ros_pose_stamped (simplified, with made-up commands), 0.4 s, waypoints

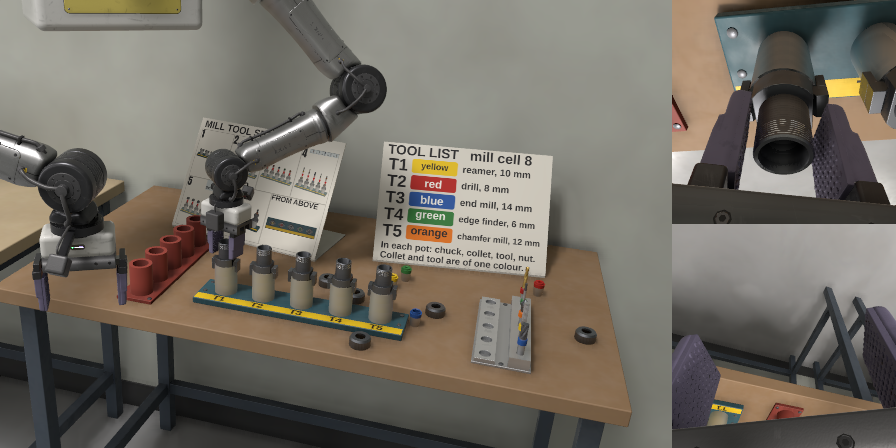R 481 -180 240, 1 0 -100, -25 -97 0, 94. L 154 169 115, 0 0 -100, 87 50 0, 41. Base. Camera 1420 -342 736, -79 49 -38, 50 86 6
right_pose: {position: {x: 0.4811, y: -0.1802, z: 0.2398}, orientation: {x: -0.992, y: 0.128, z: -0.003, w: 0.002}}
right_gripper: {position: 0.0940}
left_pose: {position: {x: 0.1542, y: 0.1695, z: 0.1145}, orientation: {x: 0.501, y: 0.865, z: 0.000, w: 0.002}}
left_gripper: {position: 0.0410}
base: {forward: 0.0000, left: 0.0000, turn_left: 0.000}

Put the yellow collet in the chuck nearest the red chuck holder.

right_pose: {position: {x: 0.4811, y: -0.1801, z: 0.2400}, orientation: {x: -0.992, y: 0.128, z: -0.003, w: 0.002}}
left_pose: {position: {x: 0.1543, y: 0.1705, z: 0.1327}, orientation: {x: 0.502, y: 0.865, z: -0.001, w: 0.002}}
left_gripper: {position: 0.0413}
base: {forward: -0.0001, left: -0.0001, turn_left: 0.000}
